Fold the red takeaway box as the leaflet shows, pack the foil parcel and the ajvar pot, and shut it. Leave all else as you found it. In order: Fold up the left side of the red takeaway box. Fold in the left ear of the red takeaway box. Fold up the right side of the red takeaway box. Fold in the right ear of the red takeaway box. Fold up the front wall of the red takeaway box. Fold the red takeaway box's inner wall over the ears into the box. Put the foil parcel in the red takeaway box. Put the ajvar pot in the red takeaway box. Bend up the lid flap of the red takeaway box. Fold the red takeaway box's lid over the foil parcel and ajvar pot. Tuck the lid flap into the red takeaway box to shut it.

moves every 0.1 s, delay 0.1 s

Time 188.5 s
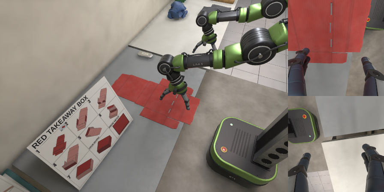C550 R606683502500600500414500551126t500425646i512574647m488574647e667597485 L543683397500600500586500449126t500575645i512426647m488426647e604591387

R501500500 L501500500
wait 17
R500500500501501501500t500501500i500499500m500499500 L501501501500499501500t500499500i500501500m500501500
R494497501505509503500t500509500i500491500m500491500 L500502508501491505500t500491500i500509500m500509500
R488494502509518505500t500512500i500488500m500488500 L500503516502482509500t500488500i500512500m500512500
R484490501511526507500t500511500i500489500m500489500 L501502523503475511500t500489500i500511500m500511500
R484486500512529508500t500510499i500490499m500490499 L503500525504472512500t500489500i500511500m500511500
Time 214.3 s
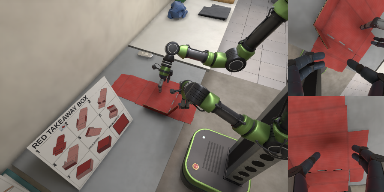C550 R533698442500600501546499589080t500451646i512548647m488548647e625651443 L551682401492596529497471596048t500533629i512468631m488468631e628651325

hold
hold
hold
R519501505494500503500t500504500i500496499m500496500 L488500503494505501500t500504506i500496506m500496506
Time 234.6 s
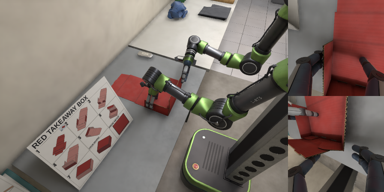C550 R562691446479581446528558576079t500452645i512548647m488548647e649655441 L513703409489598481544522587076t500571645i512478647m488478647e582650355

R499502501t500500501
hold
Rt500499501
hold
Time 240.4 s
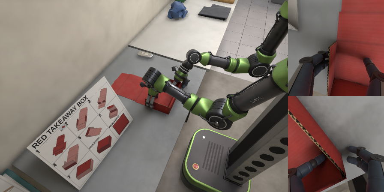C550 R557707443501600502582498557051t500466633i512537643m488532634e655655438 L513703409489598481543522588075t500579642i512487644m488487643e582650355

R509504504501488499500t500505498i500497499
R510503504501491499500t500505498m500498499
R510504503501495498500t500505498i500497499m500498499
R508507502503498496500t500506498i500497499m500497499 Li500484504m500484504
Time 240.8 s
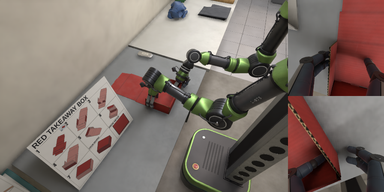C550 R559708444502600504575496566048t500468632i512535642m488530633e655655437 L513703409489598481544522587075t500580641i512488643m488488643e582650355

R505510501504499494500t500507497i500497498 Li500477506m500477506
R504512500504500494500t500509495i500496496m500496496 Li500477505m500477505
R503511500503500495500t500509495i500496496 Li500492501m500492501
R503510500t500497500i500500489m500505499 Li500504499m500504499
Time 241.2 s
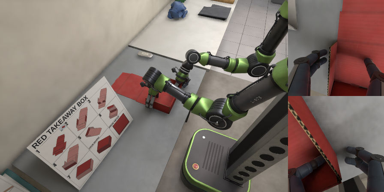C550 R560709444507599507574490566041t500470629i512531639m488526630e654655438 L514703409489598481544522587095t500580641i512467649m488467648e582650355

Rt500494502i500502492 L502513497i500508498m500508498
Rt500493503 L503505497
R504508500501499499500t500493503 L502496496i500504499m500504499
Rt500493504i500501500 L500487492m500502500
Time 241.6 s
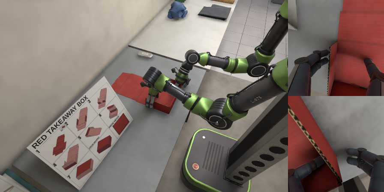C550 R560709444508599508574489566045t500470627i512531630m488531630e654655438 L514703409489597480543523587088t500580641i512474647m488474647e582650355

L498476489
Rt500493505 L496461491
Rt500492505 L497454494
Rt500491505 L498464497
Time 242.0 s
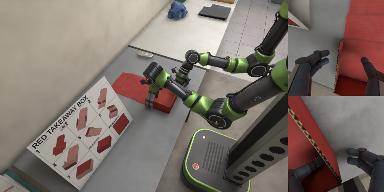C550 R560709445508599508574489566045t500469627i512532630m488532630e654655438 L513695406487596475543528586080t500573645i512475647m488475647e582650355

Rt500491505 L500480498
Rt500490506
hold
Rt500490506
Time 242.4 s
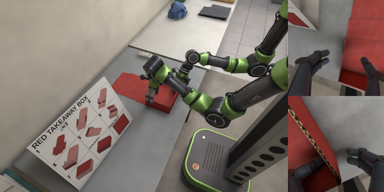C550 R560709445507599508574489566046t500469628i512532630m488532630e654655438 L513687406487596474542529586080t500573645i512475647m488475647e581650356

L500501500t500497501i500496500m500496500
Rt500489505 L503495500501511506500t500489501i500490488m500490488
L509486499504529516500t500486501i500493484m500493484
Rt500488505 L515482498505545525500t500488500
L518484497505554530500t500489500
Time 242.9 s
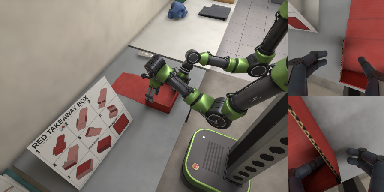C550 R560709445507599507574490567046t500469629i512532630m488532630e654655438 L513686406479595477550531581076t500563646i512470637m488471637e583651355

Rt500487505 L519490497504557532500t500489500
L518496498503558532500t500489500
Rt500487505 L517500498501559532500t500489496
L516502498499559532500t500489491
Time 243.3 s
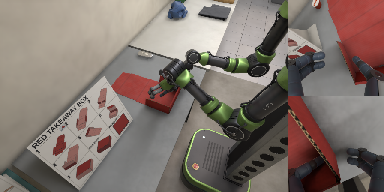C550 R561709445507599507574490566046t500468629i512532630m488532630e654655438 L518681406442581507575549544064t500550646i512468631m488468631e600655343

Rt500486505 L516503497497559532500t500487485
L515503497495559532500t500494498i500503499m500503499
L514503498493559532500t500489501i500508498m500508498
Rt500486505 L513502498492559532500t500498495i500499500m500499500
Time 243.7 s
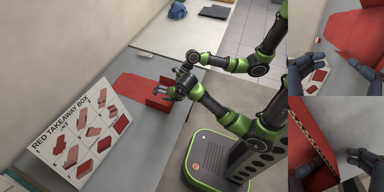C550 R561709445507599507574490566046t500468629i512532630m488532630e654655438 L522681406435559548565576494050t500535635i512468630m488468631e615654332

Rt500485505 L513502498490559531500t500495495i500502499m500502499
L513502498488559531500t500490492i500505498m500505498
L513503499486558531500t500503499i500498501m500498501
Rt500485505 L512502499484558531500t500505498i500496502m500495502
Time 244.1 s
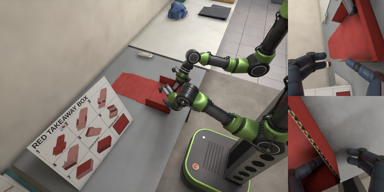C550 R561709445507599507574490566047t500468629i512532630m488532630e654655438 L527680406459547579518588457039t500529632i512472629m488473629e621653330

L512502500483557531500t500507499i500494502m500494502
L511501500481557531500
L511501501479556531500
Rt500484505 L512500502478556531500
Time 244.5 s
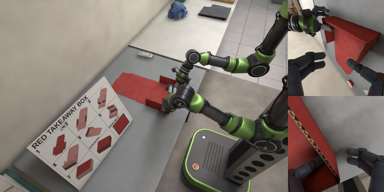C550 R561709445507599507574490566047t500468629i512532630m488532630e654655438 L532680407496554584458575450047t500533630i512468631m488468631e618654332

L512499503476555531500
L513500503475554531500
L513502504473553531500
L514505504472553531500
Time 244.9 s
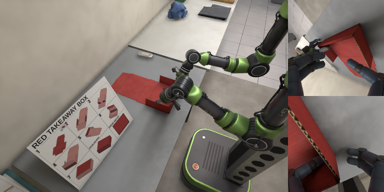C550 R561709445507599507574490566047t500467630i512532630m488532630e654655438 L537681407519576561412542476048t500533630i512468631m488468631e612655334

L514511504470552531500
L514517504469551531500
L512517503475540525500
L507512502484525515500
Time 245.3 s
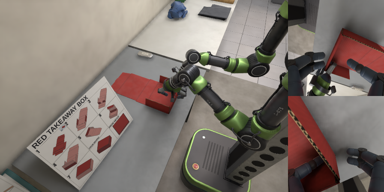C550 R561709445507599507574490566047t500467630i512532630m488532630e654655438 L541684407514597522403508524048t500533630i512468631m488468631e610655334

Rt500484504 L503514500
L500524500498504502500
L500535499
L500541500
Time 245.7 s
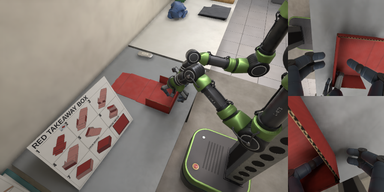C550 R561709445507600507574490567049t500466630i512532630m488532630e655655438 L543689407503600506410501544048t500533630i512468631m488468631e611655333

L501543500
L501543500
Rt500487504 L500535500
L500522500
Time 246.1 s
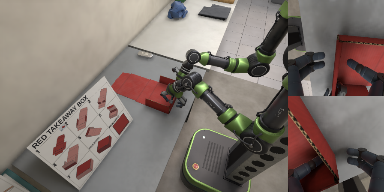C550 R561709445507600507574490567049t500465630i512532630m488532630e655655438 L543702407503600506410501544048t500533630i512468631m488468631e612655331

Rt500488504
Rt500488505
hold
hold
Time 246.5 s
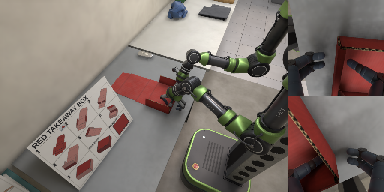C550 R561709445507600507574490567049t500466630i512532630m488532630e655655438 L543707407503600506410500544048t500533630i512468631m488468631e612655330

Rt500488504
Rt500489504
L499501500
L498502499
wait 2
L499501500
Rt500490504
hold
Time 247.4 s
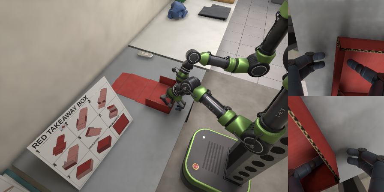C550 R561709445507600507574490567049t500466630i512532630m488532630e655655438 L543707407503600506410500544048t500533630i512468631m488468631e612655330

Lt500495500i500505500m500505500
L498501501
L497501501t500495500i500505500m500505500
Rt500491504 Lt500495500i500505500m500505500
Lt500494500i500505500m500505500
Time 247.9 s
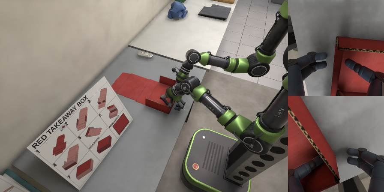C550 R561709445507600507574490567049t500466630i512532630m488532630e655655438 L542707407503600506410500544038t500528630i512473631m488473631e612655331

Lt500494500i500505500m500505500
Lt500494500i500505500m500505500
Lt500494500i500505500m500505500
R502509499 Lt500495500i500505500m500505500
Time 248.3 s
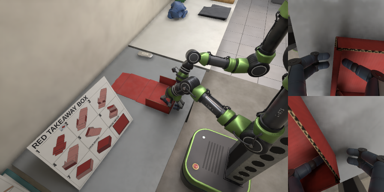C550 R561709445507600507574490567048t500466630i512532630m488532630e655655438 L542707407503600506410500544025t500521630i512479631m488479631e612655331

R500502500 Lt500495500i500505500m500505500
R497493501t500492504 Lt500495500i500505500m500505500
R494480502t500492504 Lt500495500i500505500m500505500
R492468503502499498500 Lt500495500i500505500m500505500
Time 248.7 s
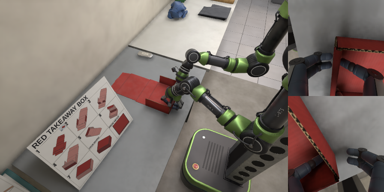C550 R560708445508599508574489567053t500461633i512532630m488532630e654655438 L542707408503600506410500544013t500515630i512484631m488484631e612655331

R495459505501493499500t500503498 Lt500495497i500503498m500504498
R500456506501487499500t500507496 Lt500488491i500509495m500509494
R503456507501482499500t500507496 Lt500482485i500513491m500514491
R504460507501482499500 Lt500483486i500513492m500514492
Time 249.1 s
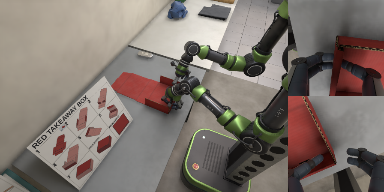C550 R559695446508599510568487572051t500463631i512532630m488532630e650655438 L542707407503600506410500544004t500510627i512489629m488488629e612655331

R503472505501486499500t500502499 Lt500484488i500513493m500514493
Lt500485489i500513494
R501495501t500501500 Lt500485490
hold
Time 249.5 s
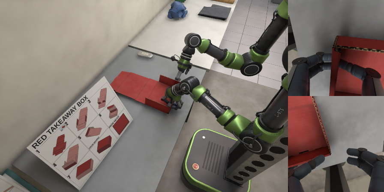C550 R560686448508599512556486581048t500466629i512532630m488532630e646655439 L542707408504600506410501544003t500509626i512489628m488489629e612655331

R500500500
hold
hold
L501501500
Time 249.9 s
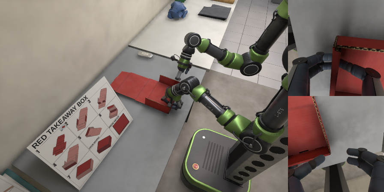C550 R560686448508599512556486582048t500467630i512532630m488532630e645655439 L542707408504600506410501544003t500509627i512489629m488489629e612655331

R502501498
hold
hold
hold
hold
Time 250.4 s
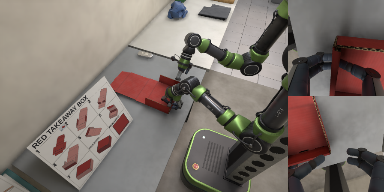C550 R560686448508599512556486582048t500467630i512532630m488532630e646655439 L542707408504600506410501544003t500509627i512489629m488489629e612655331

R503495498501493502500t500496506i500505506m500504506
R505491497502487503500t500488516i500509515m500509515
R505493497502487503500t500480515i500515514m500515514
R504501498t500479509i500523509m500523509
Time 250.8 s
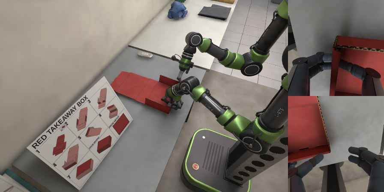C550 R561684447505599514550486586064t500458640i512540641m488539641e646655439 L542707408504600506410501544003t500509627i512489629m488489629e612655331

R502507499t500478502i500522503m500523503
R501512499i500517501m500518501
R501514500i500509500m500509500
R501517500t500497500 L501502500
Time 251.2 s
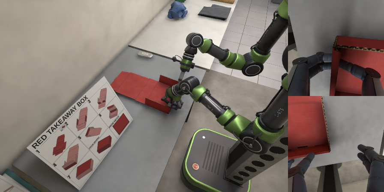C550 R561685447503599514546486588113t500434645i512564646m488564647e648655439 L542707408504600506410501544003t500509627i512489629m488489629e612655331

R501519500 L501503499
R501520500 L501504500
R502523500 L500502500t500485490i500514492m500514492
R502525500 L500503500
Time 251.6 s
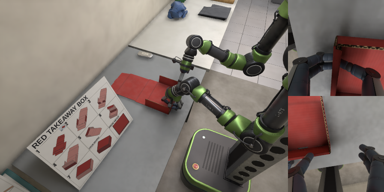C550 R561688447501599512546489588115t500433645i512566646m488566647e649655439 L542708407503600506410500544003t500510627i512489629m488489629e612654331

R502524500
hold
Lt500483488i500512493m500512493
hold
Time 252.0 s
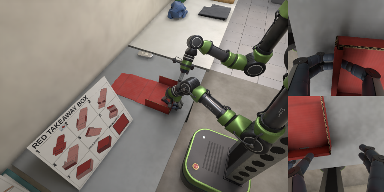C550 R561689447498600508546494589115t500434645i512566646m488566647e650655439 L542708407503600506410500544004t500510628i512490629m488490628e612654331

Rt500498501
hold
R503513499
R503501499
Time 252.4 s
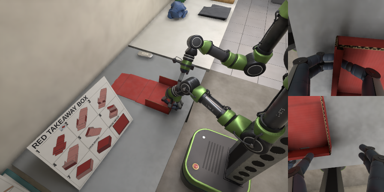C550 R561690447498600507546495589115t500434645i512566646m488566647e650655439 L542708407503600506410500544004t500510628i512490629m488490628e612655331

R502488498 L499501501
R501476498 L499499501
R500468502 L502498499
R501466511t500501500 L506498497500501501500
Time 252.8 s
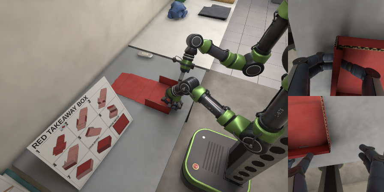C550 R561685447502599512546488588117t500432646i512566646m488566647e649655439 L542708407504600506410501544003t500510628i512489629m488489629e612655331

R502473514 L511499494500502501500
R502484511 L514500492
L516501490500503500500
L515501491
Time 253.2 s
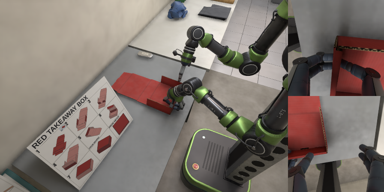C550 R561677451503599514546486588116t500433646i512566646m488566647e644655440 L545707406503600506411500546003t500510628i512489629m488489629e614654329

L512501493500502500500
R501501500 L508501495
hold
hold
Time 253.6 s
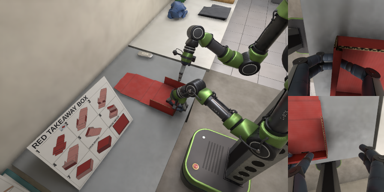C550 R561677451503599514546486588116t500433646i512566646m488566647e644655440 L549707404503600506412500547003t500510628i512489629m488489629e616654325

hold
hold
Lt500491494i500507497m500507497
Lt500499500i500501500m500501500
Lt500501500i500499500m500499500
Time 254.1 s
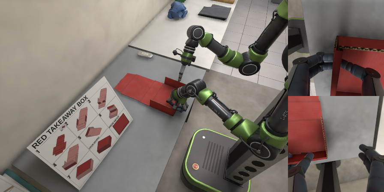C550 R561677451503599514546486588116t500433646i512566646m488566647e644655440 L549707403504600505412500547004t500510629i512489629m488489629e617654325

Lt500503500i500497500m500497500
Lt500503499i500496500m500496500
Lt500509499i500492500m500492500
Lt500517500i500484501m500484501
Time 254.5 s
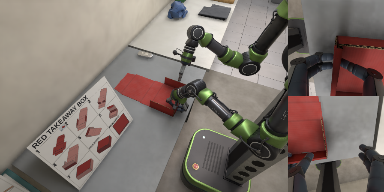C550 R561677451503599514546486588116t500433646i512566646m488566647e644655440 L549707403503600506412500547011t500514629i512486629m488486629e617654325

Lt500518501i500484501m500484501
Lt500512501
hold
hold
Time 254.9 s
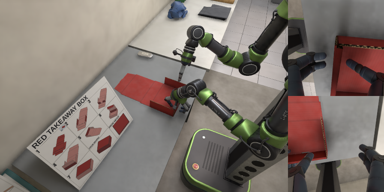C550 R561677451503599514546486588116t500433646i512566646m488566647e644655440 L549707403503600506412500547045t500532630i512470630m488470630e617654325

hold
L500500500
L500498500
L500497500
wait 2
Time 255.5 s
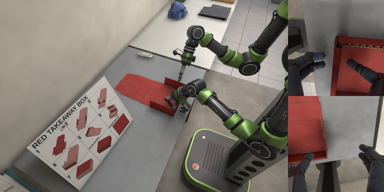C550 R561677451503599514546486588116t500433646i512566646m488566647e644655440 L549706404503600506412500547047t500533630i512469630m488469630e617654325

hold
R488499519500498504500 L501482500t500504505i500496505m500496505
R475496538501496507500 L502463501t500512515i500487516m500487516
R463494554501495510500 L501446501t500517515i500486514m500486514
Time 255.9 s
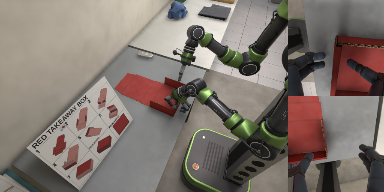C550 R561677452503599514545486588116t500433646i512566646m488566647e644655440 L549705403503600506412500547049t500534631i512468631m488468631e617654325

R459493560501494511500 L499444501502498499500
R457494561501494512500 L491455503511486492500t500508503i500492503m500492503
R458494562501494512500 L481469507523472485500
R458494561502494512500 L473481509531461479500
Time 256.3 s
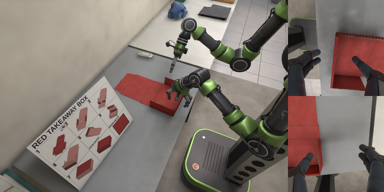C550 R548675470491598515541490591116t500433646i512566646m488566647e633652447 L548688404505599509410500544081t500551645i512453646m488453646e615654327

R458494562502494512500 L469486510535456476500
R458494562502494512500 L468488511536455475500
R459494562501494512500 L469489512536454474500
R459494562501494512500 L470490512536454474500
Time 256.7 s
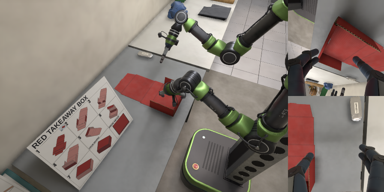C550 R534673489477596515536494593116t500433646i512566646m488566647e622648456 L540682409515586548401516503086t500552645i512449646m488449646e615654331

R459493561501494512500 L471490513536454473500
R459493561502494512500 L472490513536455472500
R459493560502494512500 L472490513536455472500
R459493560502494512500 L472490514535455471500
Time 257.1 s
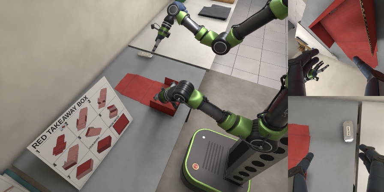C550 R520671509464592513530498595116t500433646i512566646m488566647e612640469 L530678414503556583419550469086t500552645i512449646m488449646e617654332

R462493557501494511500 L472490514535455470500
R473494541501496508500 L473490515535455469500
L473490515535455469500
L473489515534456468500
